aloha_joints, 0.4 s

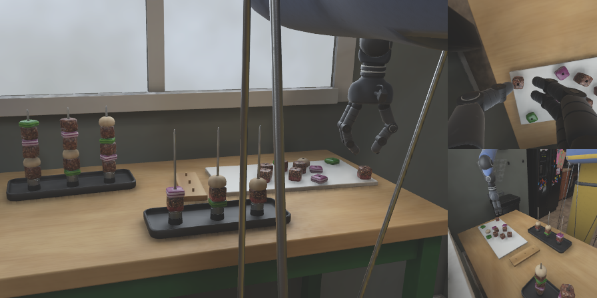R joints 87 54 -122 93 -55 -4 61, 717 -465 107, 0 0 -100, 37 93 1, 35, tips 0 -29 177, 15 28 178, -15 28 178. Torso joints 944. Camera -246 346 414, 89 -38 -26, -39 -92 2
[1.520, 0.938, -2.129, 1.626, -0.967, -0.067, 1.060, 0.23, 0.000, -0.029, 0.177, 0.015, 0.028, 0.178, -0.015, 0.028, 0.178, 0.944]

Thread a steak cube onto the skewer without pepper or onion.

[1.482, 0.921, -2.126, 1.559, -0.942, -0.056, 1.029, 0.24, 0.000, -0.030, 0.176, 0.015, 0.029, 0.179, -0.015, 0.029, 0.179, 0.944]
